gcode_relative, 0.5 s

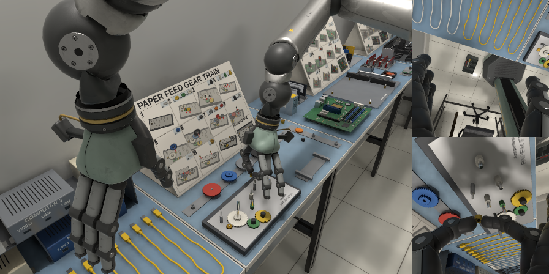R 452 -52 890, 11 26 -96, -84 54 5, 5, tips 0 -14 129, 23 91 138, 0 8 131, -23 91 138. L 474 341 1120, 0 0 -100, 0 -100 0, 126, tips 0 76 145, 23 -74 147, 0 -74 147, -23 -74 147. Base. Camera 233 533 1426, 44 -71 -55, -87 -49 -5

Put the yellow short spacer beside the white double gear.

T1 G91 G1 X5.5 Y64.0 Z-11.9 A-0.1 B0.0 C0.7 S0.0
T2 G91 G1 X0.0 Y0.4 Z-0.1
